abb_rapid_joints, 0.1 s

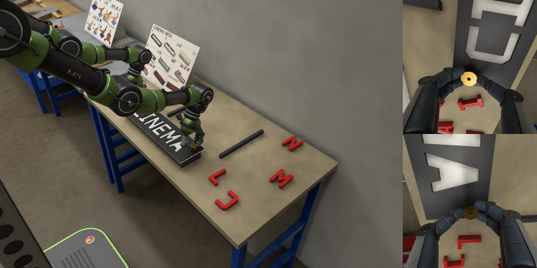R joints -1 35 39 -3 -109 -5, 602 -217 75, 10 0 -99, 99 10 10, 18, tips 0 -19 144, 12 16 145, -12 17 146. L joints 0 37 36 3 -107 4, 605 212 75, 9 0 -100, -99 -7 -9, 18, tips 0 19 144, 12 -17 145, -12 -17 145. Torso joints 826. Base. Camera -8 -993 961, 49 59 -64, 76 -65 0
T_ROB_R: MoveAbsJ [-1.1,35.2,39.3,-3.3,-108.5,-4.6], vmax, fine, tool0;
T_ROB_R: g_MoveTo 18.5;
T_ROB_R: Set_thumb [0.0,-19.0,144.0];
T_ROB_R: Set_index [11.5,16.1,145.4];
T_ROB_R: Set_middle [-11.5,17.1,145.8];
T_ROB_L: MoveAbsJ [-0.3,37.0,36.0,3.0,-107.4,4.2], vmax, fine, tool0;
T_ROB_L: g_MoveTo 18.4;
T_ROB_L: Set_thumb [0.0,18.6,144.0];
T_ROB_L: Set_index [11.5,-17.0,145.3];
T_ROB_L: Set_middle [-11.5,-17.0,145.2];
Set_torso [826.2];
Set_base [0.0,0.0,0.0];

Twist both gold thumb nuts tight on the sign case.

T_ROB_R: MoveAbsJ [2.1,34.2,41.4,15.1,-106.6,26.4], vmax, fine, tool0;
T_ROB_R: g_MoveTo 3.5;
T_ROB_R: Set_thumb [0.0,1.4,135.6];
T_ROB_R: Set_index [11.5,1.3,139.6];
T_ROB_R: Set_middle [-11.5,0.6,139.6];
T_ROB_L: MoveAbsJ [-3.3,35.8,38.2,-15.4,-105.4,-26.6], vmax, fine, tool0;
T_ROB_L: g_MoveTo 3.6;
T_ROB_L: Set_thumb [0.0,-3.4,134.5];
T_ROB_L: Set_index [11.5,-3.1,140.0];
T_ROB_L: Set_middle [-11.5,-3.3,140.2];
Set_base [0.1,0.1,0.0];
